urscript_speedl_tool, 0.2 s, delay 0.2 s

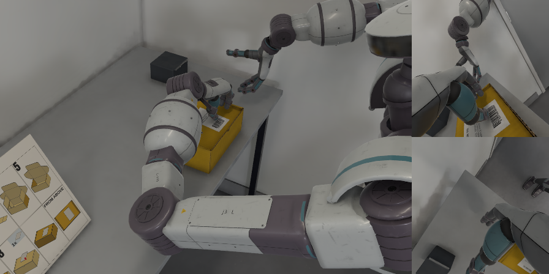R 152 861 1398, -82 45 36, 40 89 -21, 119, tips 21 -14 152, 30 128 154, 6 130 155. L 84 885 1185, 13 95 29, -59 31 -75, 36, tips 23 -29 154, 30 -86 155, 6 -86 155. Base. Camera 1810, 3 65 76, 100 -4 0

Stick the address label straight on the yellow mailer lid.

speedl(in_tool([0.000, 0.000, 0.000, 0.00, 0.00, 0.00]), a=5) # right
rq_move(0) # right
set_thumb([0.000, 0.000, 0.000]) # right
set_index([0.000, 0.000, 0.000]) # right
set_middle([0.000, 0.000, 0.000]) # right
speedl(in_tool([0.046, -0.006, 0.006, 0.00, 0.00, 0.00]), a=5) # left
rq_move(172) # left
set_thumb([0.000, 0.000, 0.000]) # left
set_index([0.000, 0.000, 0.000]) # left
set_middle([0.000, 0.000, 0.000]) # left
set_base([0.000, 0.000, 0.00])
